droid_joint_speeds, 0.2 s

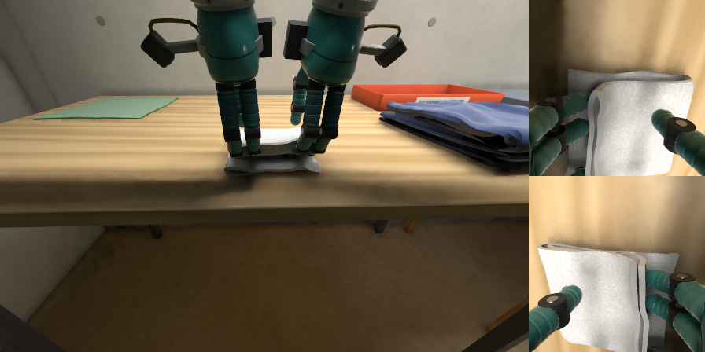R joints 103 53 -77 120 -113 79 86, 480 -55 53, 33 11 -94, -94 -9 -34, 52, tips 0 -37 146, 12 31 147, -12 31 147. L joints 103 46 -76 118 67 -87 -77, 468 31 54, 33 -3 -94, 94 14 32, 51, tips 0 37 146, 12 -32 147, -12 -31 147. Torso joints 406. Base. Head 0 32. Camera 188 0 155, 85 0 -53, 0 -100 0

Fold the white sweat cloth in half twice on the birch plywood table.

[0.05, -0.04, 0.10, -0.28, 0.54, 0.07, -0.26, 0.51, 0.000, 0.000, 0.000, 0.000, 0.010, -0.001, 0.000, 0.009, -0.002, 0.00, 0.04, 0.15, -0.24, 0.50, 0.05, -0.38, 0.51, 0.000, 0.000, 0.000, 0.000, -0.008, -0.001, 0.000, -0.009, -0.001, 0.000, 0.000, 0.000, 0.00, 0.00, 0.00]
